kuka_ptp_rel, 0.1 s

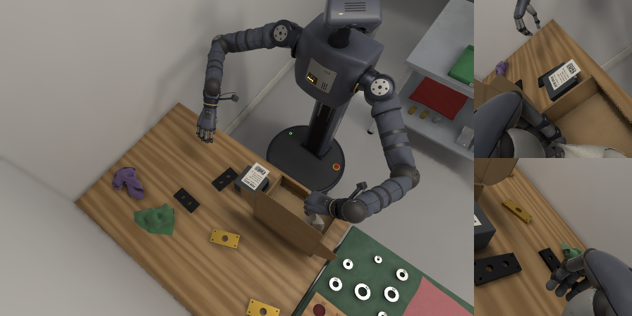R joints 40 58 -40 114 58 -59 15, 549 -225 173, 15 8 -99, 85 49 17, 35, tips 15 22 124, 21 72 125, 4 72 125, -13 72 122, -28 74 109. L joints 61 53 -37 83 102 -98 -58, 531 314 254, 0 0 -100, -9 100 0, 0, tips 13 -40 124, 21 -51 126, 3 -52 126, -13 -47 122, -27 -49 110. Torso joints 731. Base. Camera 950 390 1386, -29 -34 -89, -69 72 -5

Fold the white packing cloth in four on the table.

L: PTP_REL {A1 -1.42, A2 0.41, A3 0.10, A4 -0.21, A5 -0.17, A6 0.83, A7 -1.33}
